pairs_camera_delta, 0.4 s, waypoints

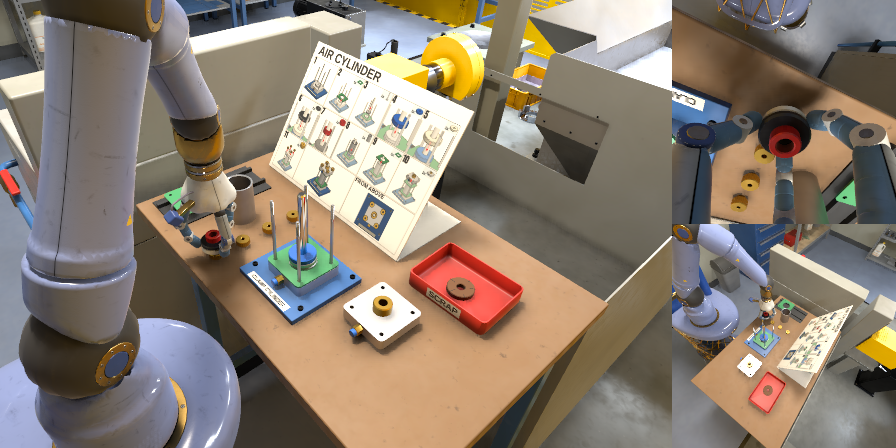R -220 28 909, -3 77 64, -58 -54 61, 44, tips 0 -32 147, 29 16 147, -22 13 148. Base. Camera 646, 3 -77 -64

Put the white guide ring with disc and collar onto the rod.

position x=+0 y=-9 z=-6 rotation rx=-0.1 ry=+0.0 rz=+0.0 grip=-15 thumb thumb_x=+0 thumb_y=+4 thumb_z=-1 index index_x=-5 index_y=-4 index_z=-1 middle middle_x=+4 middle_y=-2 middle_z=-1
